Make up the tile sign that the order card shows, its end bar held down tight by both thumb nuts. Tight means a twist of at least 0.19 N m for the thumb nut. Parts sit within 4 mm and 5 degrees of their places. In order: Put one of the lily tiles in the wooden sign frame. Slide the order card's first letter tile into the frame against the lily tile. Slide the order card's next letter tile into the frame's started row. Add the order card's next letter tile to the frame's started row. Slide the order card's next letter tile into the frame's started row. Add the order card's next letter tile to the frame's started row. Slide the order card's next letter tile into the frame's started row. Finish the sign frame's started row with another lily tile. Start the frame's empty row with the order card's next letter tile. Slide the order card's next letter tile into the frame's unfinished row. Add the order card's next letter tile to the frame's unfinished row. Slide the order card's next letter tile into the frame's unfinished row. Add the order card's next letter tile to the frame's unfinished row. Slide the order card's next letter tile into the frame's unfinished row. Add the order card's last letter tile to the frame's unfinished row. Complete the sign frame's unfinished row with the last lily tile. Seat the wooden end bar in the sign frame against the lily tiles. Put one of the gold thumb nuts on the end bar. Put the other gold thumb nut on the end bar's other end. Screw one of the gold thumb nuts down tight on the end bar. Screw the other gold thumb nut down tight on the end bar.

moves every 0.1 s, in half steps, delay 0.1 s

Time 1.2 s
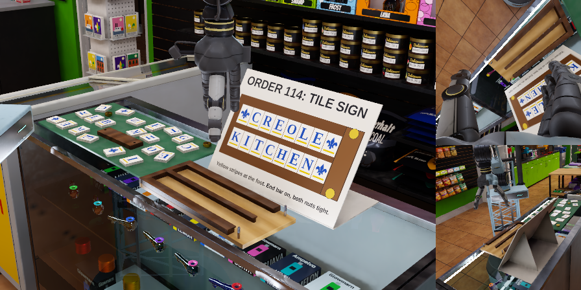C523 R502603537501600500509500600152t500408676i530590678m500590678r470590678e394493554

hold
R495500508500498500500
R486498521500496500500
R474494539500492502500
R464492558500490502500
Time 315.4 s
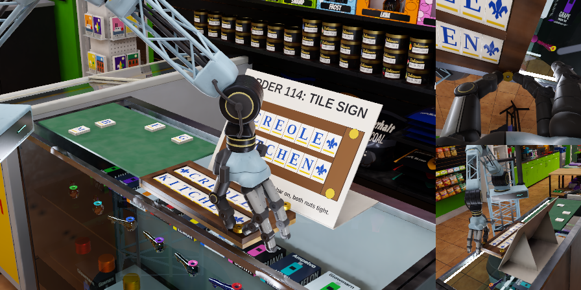C523 R514656515501600499575499434018t500477676i530595676m500519677r470597676e420519533

R500498500498604500500
R500500500498604500500
R500500500498604500500e516500542
R502498500498596500500t500507497m500492497
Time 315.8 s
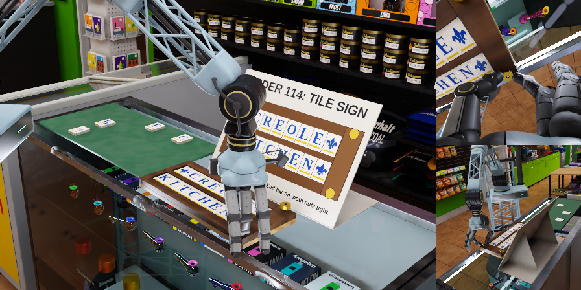C523 R514656515500600499511499401018t500477676i530595676m500519677r470597676e424518543

R502498498498562500500t500502499m500497499
R502496498500518500500t500499500m500500499
R500494498500462500500m500500499
R498494498500420500500t500498500
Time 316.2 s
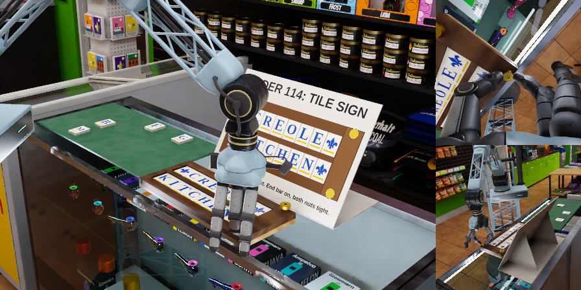C523 R514655515500600499478499403020t500477676i530595676m500520678r470597676e426518548

R498496500500400500500t500498500m500501500
R500498500500396500500t500496500m500504501
R500500500502396500500e483504450
R500500502502398500500i500514492m500503501r500513492
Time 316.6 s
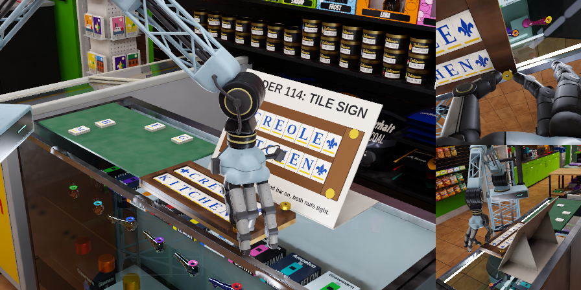C523 R514654515501600498545498411024t500474676i530595676m500522677r470597676e423517541

R500500500502400500500t500499500i500517491m500502500r500517490
R500500500500400500500i500517490m500502500r500516490
R500502500500400500500i500516489r500516489e485512450
R500500502502400500500i500512491r500512491
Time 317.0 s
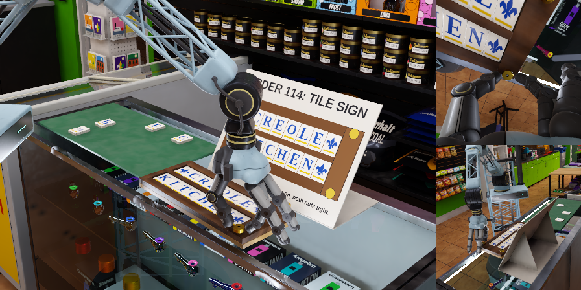C523 R514654515502600499595498470029t500473676i530615665m500525678r470616664e419519530

R500500500502400500500i500509492
R500500500502400500500i500505496r500504497
R500500502500402500500i500504497
R500500500500402500500i500503497
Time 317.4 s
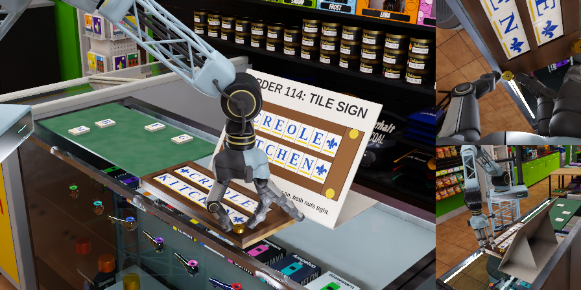C523 R514654515502600501595498531029t500473676i530621660m500525678r470623658e416521522

R500500502500400500500i500503497e489522453
R498502500502400502500
R500500498502402502500i500501499
R500500500502402500500
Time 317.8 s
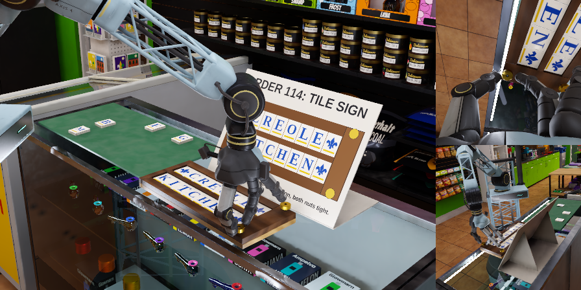C523 R514654515500600501553499585029t500473676i530625657m500525678r470624657e414525513

R500500502500400500500
R498500500500400500500
R500500500500400500500e491532457
R500500502502402500500
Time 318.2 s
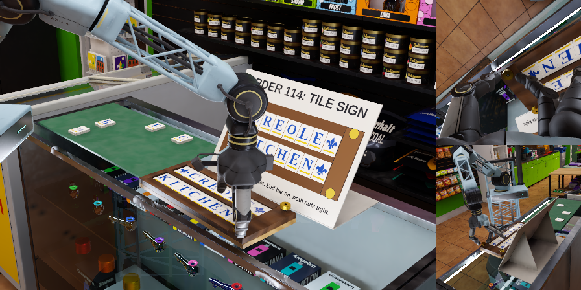C523 R514654515500600501485499599029t500473676i530625657m500525678r470624657e412530506

R498504500502402500500
R500506500502404500500
R500508500500412500500
R500506500500446500500
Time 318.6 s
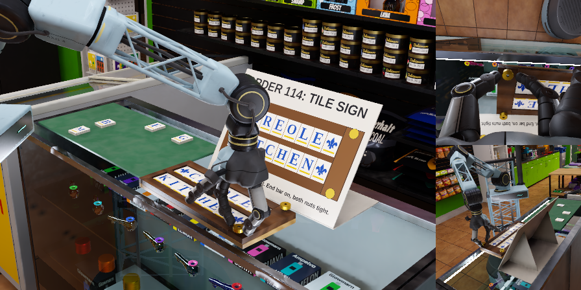C523 R514655515499600501426498567029t500473676i530625657m500525678r470624657e411537498

Rt500502500m500498500
R500500502500498500500t500505500m500495500
Rt500505500
Rt500505500m500495500
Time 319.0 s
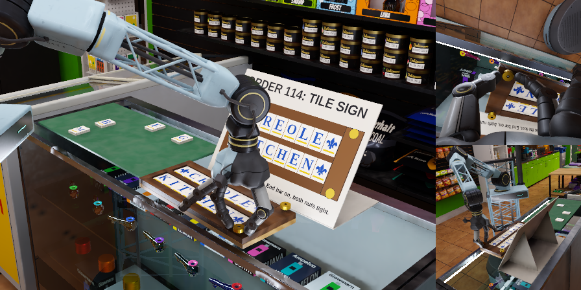C523 R514655515498600501416498554024t500475676i530625657m500522678r470624657e411539496

Rt500501500m500499500
Rt500504499i500498502m500494498r500498502
Rt500507497i500493506m500489496r500493506
Rt500509497i500493506m500487495
Rt500508497i500492506r500492506
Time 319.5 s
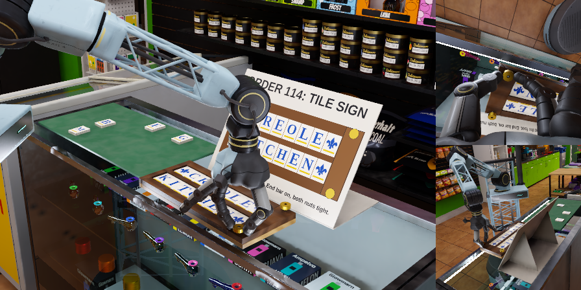C523 R514656515498600501416498554020t500477676i530620661m500520678r470619662e411539496

Rt500509497i500492506m500487495r500492506
Ri500492506r500492506
Ri500492505r500492505
Ri500492505r500492505
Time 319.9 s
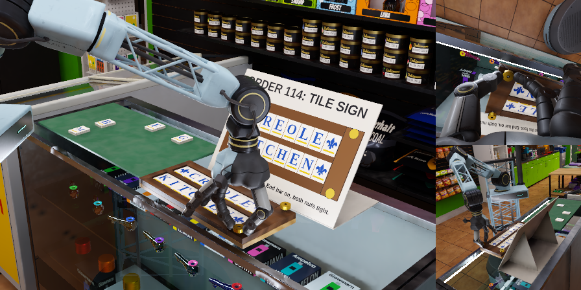C523 R514656515498600501416498554020t500477676i530612667m500520678r470611668e411539496

Ri500492505r500492505
R500500500500524500500i500492505r500492505
R500500500500560500500i500492505e504484517
R502498500498588500500
